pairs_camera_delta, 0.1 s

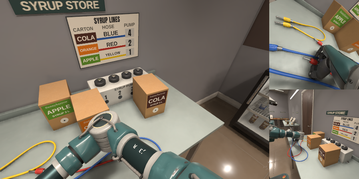R -347 390 405, -9 81 57, -19 -58 79, 19, tips 17 24 107, 17 72 107, 6 44 74, -10 40 66, -21 39 60. Base. Head -30 36. Camera 1417, 0 -81 -59

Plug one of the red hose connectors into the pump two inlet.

position x=-1 y=-10 z=-8 rotation rx=-0.1 ry=+0.0 rz=+0.0 grip=+1 thumb thumb_x=+0 thumb_y=+0 thumb_z=+0 index index_x=-1 index_y=+0 index_z=+1 middle middle_x=+0 middle_y=+0 middle_z=+0 ring ring_x=+0 ring_y=+0 ring_z=+0 little little_x=+0 little_y=+0 little_z=+0 | base forward=+0 left=+0 turn_left=+0.0
